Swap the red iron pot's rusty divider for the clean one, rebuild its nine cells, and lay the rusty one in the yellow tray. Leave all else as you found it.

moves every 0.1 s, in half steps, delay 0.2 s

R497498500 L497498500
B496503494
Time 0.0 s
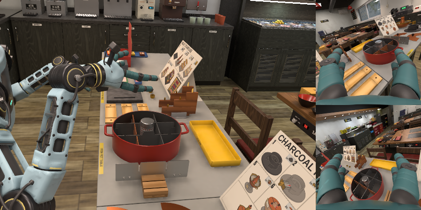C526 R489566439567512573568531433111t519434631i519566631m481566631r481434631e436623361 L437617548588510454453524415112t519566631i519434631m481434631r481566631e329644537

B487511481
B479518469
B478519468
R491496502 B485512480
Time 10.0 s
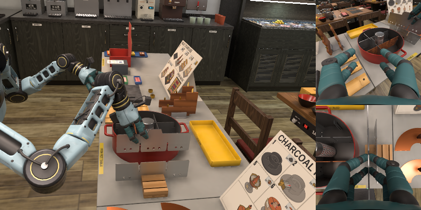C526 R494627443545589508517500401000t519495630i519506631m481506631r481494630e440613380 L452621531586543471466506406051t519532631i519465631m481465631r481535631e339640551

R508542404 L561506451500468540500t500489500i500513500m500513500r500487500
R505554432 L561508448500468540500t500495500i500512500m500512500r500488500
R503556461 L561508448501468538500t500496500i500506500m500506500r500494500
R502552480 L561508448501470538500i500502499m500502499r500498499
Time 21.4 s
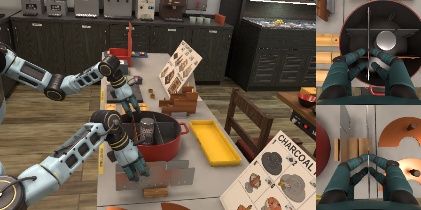C526 R496645421547588507516500401000t519495629i519506630m481506630r481495630e425616358 L483633506545589508517500401014t519515631i519485631m481485631r481515631e397622527

hold
hold
hold
hold
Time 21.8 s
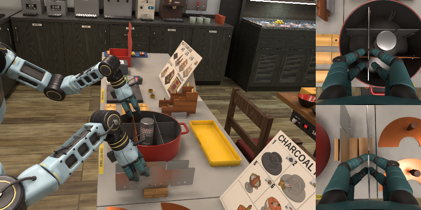C526 R496645421547588507516500401000t519495629i519506630m481506630r481495630e425616358 L484634506545589508517500401014t519515631i519485631m481485631r481515631e397622527

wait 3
R497498500
R497496500
hold
R498498501497500500500
hold
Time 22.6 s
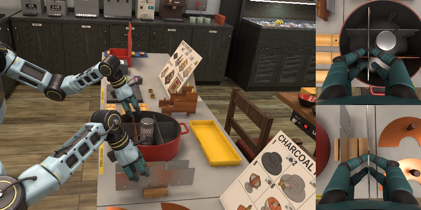C526 R496645421547588507516500401000t519495629i519506630m481506630r481495630e425616358 L484633506545589508517500401014t519515631i519485631m481485631r481515631e397622527

R498496501496500498500
R497496500496500498500
R497496500496500498500
R497498500496500498500
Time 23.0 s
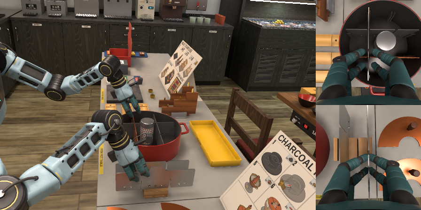C526 R497645421547588506516498401000t519495629i519506630m481506630r481495630e425616359 L484633506545589508517500401014t519515631i519485631m481485631r481515631e397622527

hold
hold
R497498500
hold
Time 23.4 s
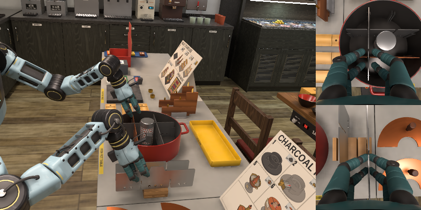C526 R497646421547588504516496401000t519495629i519506630m481506630r481495630e426616359 L484633506545589508517500401014t519515631i519485631m481485631r481515631e397622527

hold
R498500501
R498504501
R498508501i500459462
R497510500499500498500
R497512500
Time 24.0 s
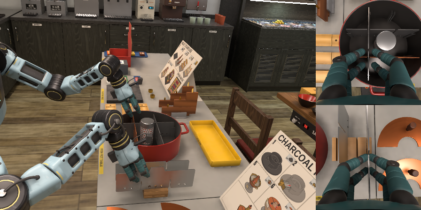C526 R497646421547588504516496401000t519495629i519506630m481506630r481495630e426616359 L484633506545589508517500401014t519515631i519485631m481485631r481515631e397622527

R497512500
R497512500
R497510500
R496508501
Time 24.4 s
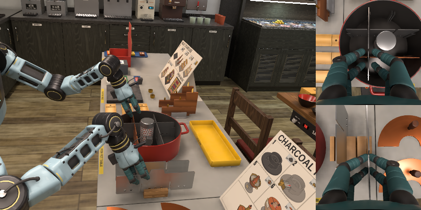C526 R497649421547588504516496401000t519495629i519506630m481506630r481495630e425617359 L484633506545589508517500401014t519515631i519485631m481485631r481515631e397622527

hold
hold
Rt500525483i500462467m500462467r500538468 L498512501
R497504500t500512493i500480488m500480488r500520488 L500528500
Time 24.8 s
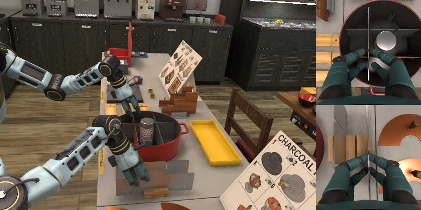C526 R497650421547588504516496401000t519495629i519506630m481506630r481495630e425617359 L484633506545589508517500401014t519515631i519485631m481485631r481515631e397622527

R497502500t500499500i500501500m500501500r500499500 L501548502
R497498500t500497500i500503500m500503500r500497500 L501560502
R497484500t500496500i500504500m500504500r500496500 L501566502
R498468501t500492501i500508500m500508500r500492500 L500564503
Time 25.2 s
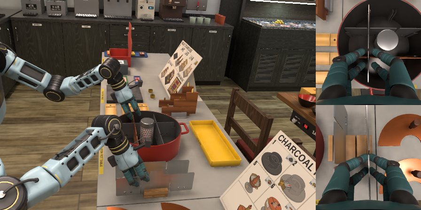C526 R497650421548588504516496401000t519494629i519507631m481507631r481494631e424617359 L484637506545589508517500401014t519515631i519485631m481485631r481515631e396623527

R500444500t500492501r500492500 L498554504
R500428500t500495501r500494500 L497540503
R498420501 L497524503
R498418501
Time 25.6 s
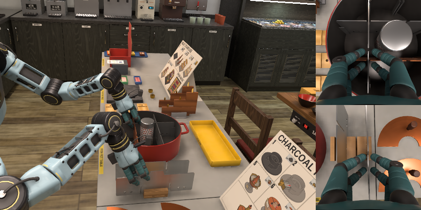C526 R497646420547588504516496401011t519486630i519514631m481513631r481487631e425616359 L484648506545589508517500401014t519515631i519485631m481485631r481515631e393627526

R497430503
R497444503
R497464503
hold
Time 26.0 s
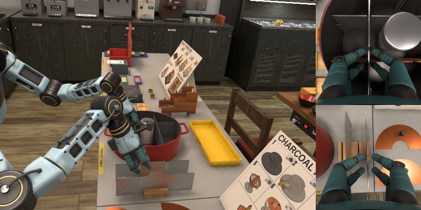C526 R497634420547588504516496401015t519484631i519516631m481516631r481484631e429614361 L484651506545589508517500401014t519515631i519485631m481485631r481515631e392628526

R497492500
hold
hold
hold
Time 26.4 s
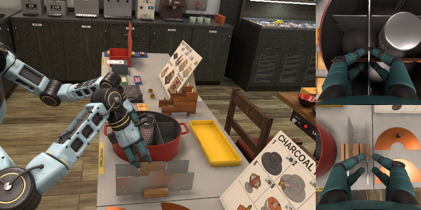C526 R497630421547588504516496401015t519484631i519516631m481516631r481484631e430613362 L484651506545589508517500401014t519515631i519485631m481485631r481515631e392628526

Lt500495500i500505500m500505500r500495500
hold
Li500505500m500505500r500495500
Lt500495500i500505500m500505500r500495500
Lt500495500i500505500m500505500r500495500
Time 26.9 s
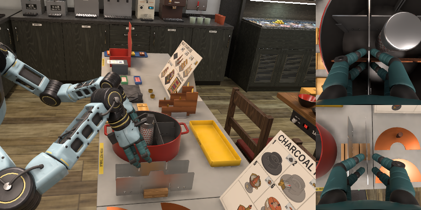C526 R497629420547588504516496401015t519484631i519516631m481516631r481484631e430613362 L484651506545589508517500401006t519511631i519489631m481489631r481511631e392628526

Lt500495500i500505500m500505500r500495500
Lt500495497i500509496m500509496r500491496
Lt500483490i500527483m500526483r500474483
Lt500473481i500539467m500539467r500461467
Lt500471478i500541462m500541462r500459462
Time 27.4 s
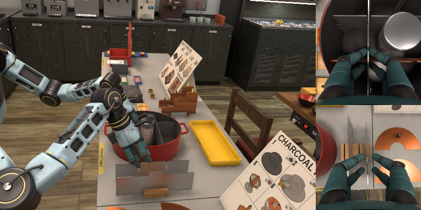C526 R497629420547588504516496401015t519484631i519516631m481516631r481484631e430613362 L484651506545589508517500401000t519507631i519492632m481492632r481508632e392628526

L496492501t500472479i500540463m500540463
L496484501m500540464
L496470501t500473480r500460463
L496458501
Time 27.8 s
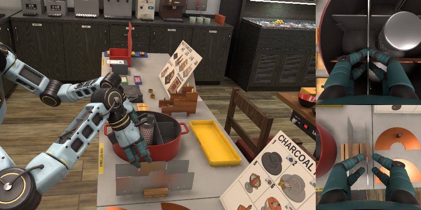C526 R497629420547588504516496401015t519484631i519516631m481516631r481484631e430613362 L484651506545589508517500401000t519505629i519494630m481494630r481506630e392628526

L496448501499500498500
L496438501
L496428501e522470505
L494420500e524464503
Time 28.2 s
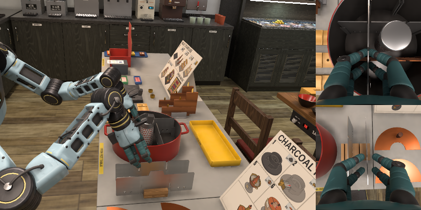C526 R497629421547588504516496401015t519484631i519516631m481516631r481484631e430613362 L484645506545589508517500401000t519505629i519494630m481494630r481506630e394627526

L496420498e525462502
L496424498
L496436501
L496452501
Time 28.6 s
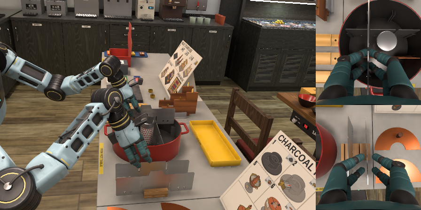C526 R497629420547588504516496401015t519484631i519516631m481516631r481484631e430612362 L484633506545589507517499401000t519505629i519494630m481494630r481506630e397622527

L496468501
hold
hold
hold
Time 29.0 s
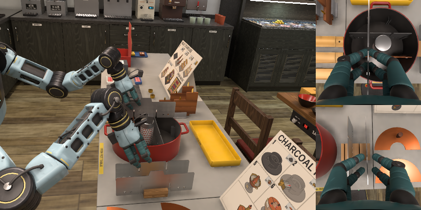C526 R497629420547588504516496401015t519484631i519516631m481516631r481484631e430613362 L484625506545589507517500401000t519505629i519494630m481494630r481506630e400618527

hold
R496498508500494500500t500502499i500497499m500497499r500503499 L495482507
R496498517500488500500t500507498i500489496m500489496r500510497 L493464511
R493496532503476500500t500502500i500495499m500495499r500504499 L490436516
R492496543503468500500t500507498i500488496m500488496r500511496 L488414523500500497500
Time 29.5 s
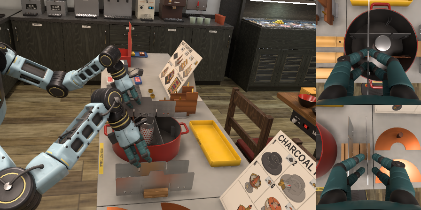C526 R497630421547588504518496402013t519485630i519515631m481515631r481485630e430613362 L484624506545589507517500401000t519505629i519494630m481494630r481506630e400617526

R492496552504460499500t500496501i500505502m500505502r500495502e508498509 L483398538500500494500
R492496559504454499500t500496501r500495502 L478396558504500489500
R491496560504452499500m500508503 L469416581504500480500
R489496562504450499500t500498501 L462440598506500474500t500473481m500540463
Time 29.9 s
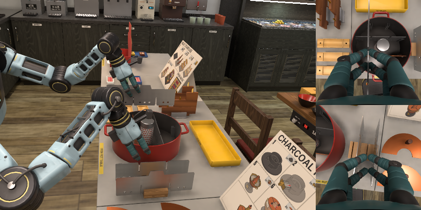C526 R496629428545588514535497406003t519489630i519508629m481509629r481490629e431613363 L482611511546589507517499401000t519505629i519494630m481494630r481506630e402612528

R489496562506452498500 L460466605505500469500e453534574
R488498563506452498500 L461484602505500469500
R489498562506452498500 L466494587505502475500
R489498562504450499500 L473498570504500480500
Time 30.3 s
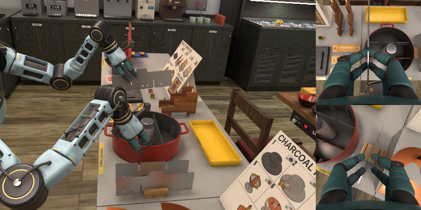C526 R495629438540587528559499419013t519485631i519514631m481514631r481486631e432613366 L477601526558581509517500401000t519505629i519494630m481494630r481506630e399613537

R491498560504450499500 L482498552
R491498560504450499500 L487498537502500493500
R491496560506452498500 L493498522
R491496560506452498500 L493498511
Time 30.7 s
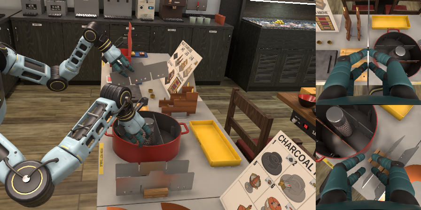C526 R493629449531586540579500439013t519485631i519514631m481515631r481485631e435614370 L474601537566575511516500401000t519505629i519494630m481494630r481506630e391618545

R491496563506452498500
R491496563504452499500
R491498563504452499500
R489498562504452499500
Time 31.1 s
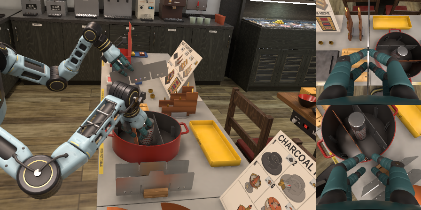C526 R492629459519585549593501462013t519485631i519514631m481515631r481485631e437614377 L473601539566574511516500401000t519505629i519494630m481494630r481506630e390619546

R489500562506452498500 L497496500
R489498562506452498500
R491500560506454498500
R491506557504458499500 Lt500474482i500541462
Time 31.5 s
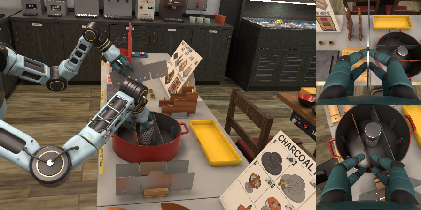C526 R490629470505584554599501489013t519485631i519514631m481515631r481485631e441614386 L473601539566574511516500401000t519505629i519494630m481494630r481506630e390619546

R493520551503466497500
R492534543502476499500
R493538532502486499500
R495532522
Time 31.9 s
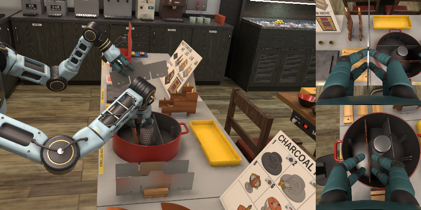C526 R489631479493583556599500512013t519485631i519514631m481515631r481485631e443612395 L473601539566574511516500401000t519506629i519494630m481494630r481506630e390619546

R495520512
R497510505
hold
hold
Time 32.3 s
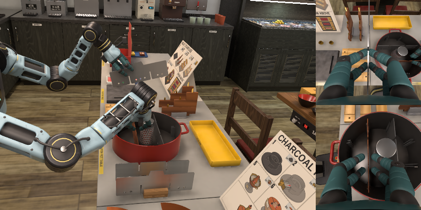C526 R489636483490582556599500516013t519485631i519514631m481515631r481485631e443613399 L473601539566574511516500401000t519506629i519494630m481494630r481506630e390619546

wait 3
R497498497 L497496497
hold
hold
R497498497
hold
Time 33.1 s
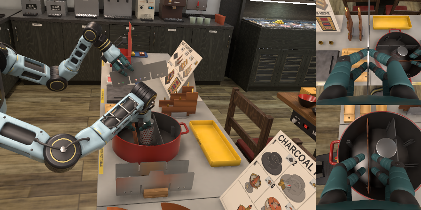C526 R489636483491582556599500516013t519485631i519514631m481515631r481485631e443613399 L473601539566574511516500401000t519506629i519494630m481494630r481506630e390619546

hold
R497512497
R497528497500498500500
R497546497
R496560498
R496564498
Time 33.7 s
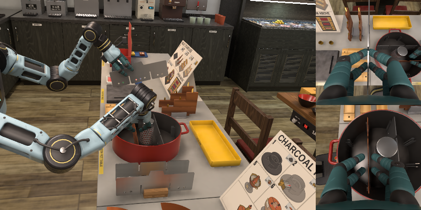C526 R489638483490582556599500517013t519485631i519514631m481515631r481485631e442614399 L473601539566574511516500401000t519506629i519494630m481494630r481506630e390619546

R496560498
R497548497
R499536498
hold
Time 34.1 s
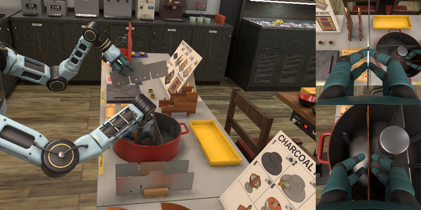C526 R488648483490582556598501517013t519485631i519514631m481515631r481485631e440618398 L473601539566574511516500401000t519506629i519494630m481494630r481506630e390619546

hold
R497502500
hold
hold
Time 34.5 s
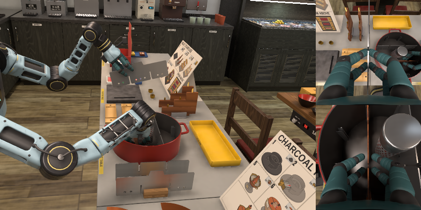C526 R489652482490582556599500517013t519485631i519514631m481515631r481485631e440619399 L473601539566574511516500401000t519506629i519494630m481494630r481506630e390619546

hold
Rt500505500i500496500m500495500r500504500
hold
Rt500505500i500496500m500495500r500504500 Lt500474483i500541461m500540462
Rt500505500i500496500m500494500r500504500
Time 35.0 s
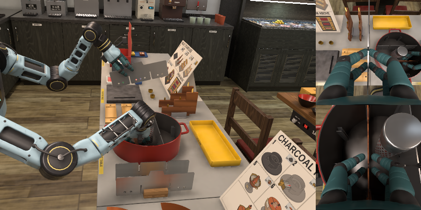C526 R488653483490582556599500517010t519487631i519513631m481513631r481487631e439619398 L473601539566574511516500401000t519506629i519494630m481494630r481506630e390619546

Rt500505500i500496500m500495500r500504500
Rt500505500i500496500m500495500r500504500
Rt500500499i500496500m500499499r500504500
Rt500502499i500499499m500496498r500501499
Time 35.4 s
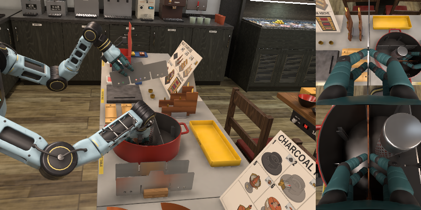C526 R488653482490582556599500517000t519492631i519509631m481508632r481491631e439619398 L473601539566574511516500401000t519506630i519494630m481494630r481506630e390619546

Rt500514493i500481490m500478488r500518490
Rt500525485i500466476m500464474r500533476
R499492498t500531477i500458462m500456460r500541463
R499480498t500530478i500459463m500457461r500540464
R496462498
